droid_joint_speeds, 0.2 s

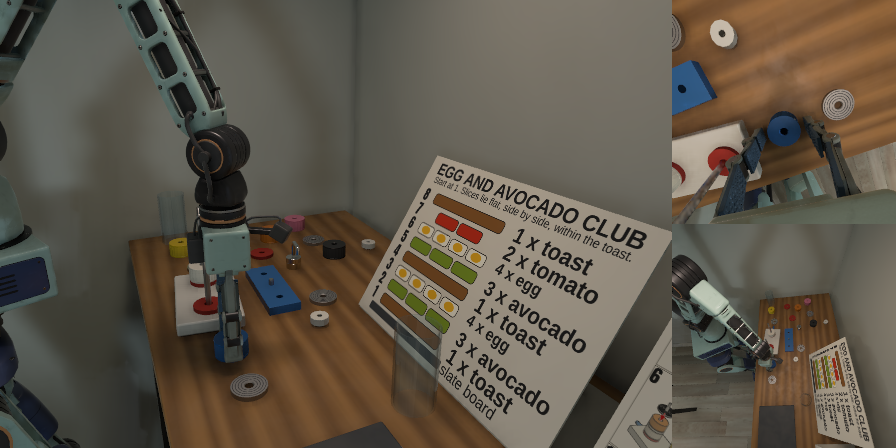R joints 42 29 -10 127 11 25 -31, 267 -290 33, -1 1 -100, -48 -87 0, 68. Torso joints 405. Base. Camera -108 -864 452, 68 65 -34, 69 -73 1

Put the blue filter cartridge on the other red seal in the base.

[0.00, 0.00, 0.00, 0.00, 0.00, 0.00, 0.00, 0.72, 0.000, 0.000, 0.000, 0.00]
